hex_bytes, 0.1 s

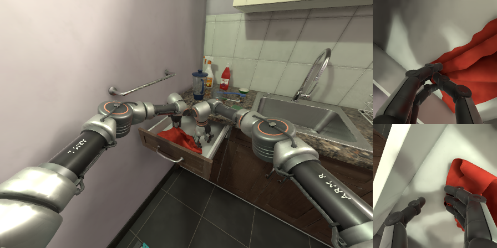R 108 542 550, 15 99 5, -97 16 -20, 39, tips 0 -29 145, 23 28 146, 0 28 147, -23 30 147. L -68 528 708, -3 95 32, -1 32 -95, 0, tips 0 4 144, 23 6 144, 0 -11 149, -23 5 144. Base. Head 9 36. Camera 621, 0 59 81, 100 0 0

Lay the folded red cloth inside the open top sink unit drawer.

7FE82B7AE7D38017F2AAB8008008008008008008008008008007D3800800800800800800800FFF800800800800800800800800800800800800800800800800800
